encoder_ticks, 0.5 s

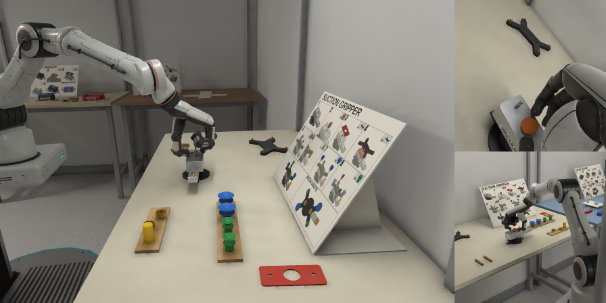R joints 33 41 69 21 63 -92, 733 -282 919, 0 0 -100, 91 41 0, 21, tips 23 37 155, 24 97 156, 9 62 105, -14 57 93, -30 56 84. Torso joints 455. Base. Camera 696 -1262 1253, 13 94 -31, 99 -15 -2
2418,2518,2830,2290,2770,997,21,23,37,155,24,97,156,9,62,105,-14,57,93,-30,56,84,455,0,0,2048

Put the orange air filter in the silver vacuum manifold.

2418,2518,2830,2290,2769,997,12,24,42,155,25,88,157,9,62,105,-14,57,93,-29,56,85,455,0,0,2048
